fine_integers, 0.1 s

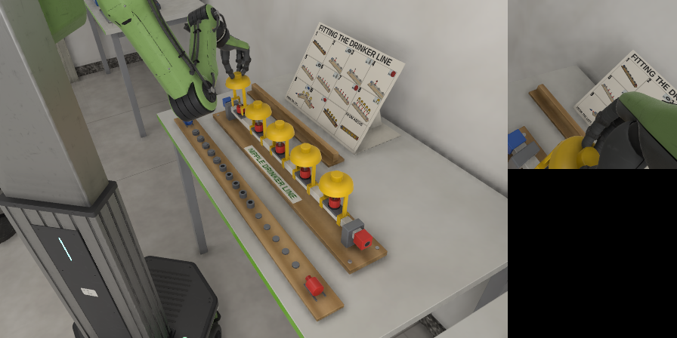R 430 -310 219, -2 -3 -100, 84 -54 0, 20, tips 14 28 124, 24 62 125, 5 63 125, -10 43 55. Base. Camera -700 -665 786, 74 21 -63, 22 -97 -7
42972,-31039,21870,27393,15045,-490,1974,1440,2777,12409,2425,6170,12512,548,6333,12523,-1009,4303,5540,0,0,0

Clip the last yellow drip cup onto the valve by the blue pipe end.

42780,-31129,21156,27418,15058,-300,520,1519,4169,12015,2301,5502,12314,540,5639,12246,-1006,4264,5576,-1,0,-1
